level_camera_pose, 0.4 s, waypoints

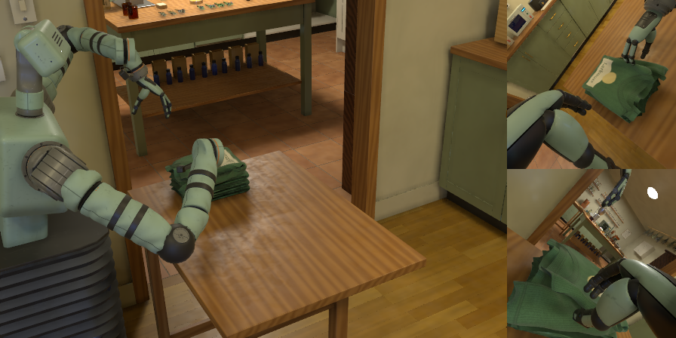R -181 796 1552, -4 94 34, -11 -34 93, 26, tips 12 20 104, 18 59 106, 4 59 105. L -346 661 1701, -22 97 -12, -95 -24 -20, 81, tips 13 11 103, 18 -89 104, 3 -90 105. Base. Camera 903, -2 45 89, 100 5 0
R455699638496594534489466593026t500500500i500500500m500500500 L414665675478597488405476480081t500500500i500500500m500500500 B500500500

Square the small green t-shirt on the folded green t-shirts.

R456692635498596528496471596026 Lm500501500
